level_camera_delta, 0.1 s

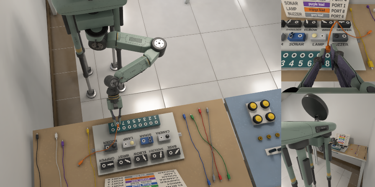R -57 1418 433, 14 68 -72, -98 -1 -19, 13. Base. Camera 1533, 5 92 40, 100 -6 0

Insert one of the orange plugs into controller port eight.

R500506500500500501487
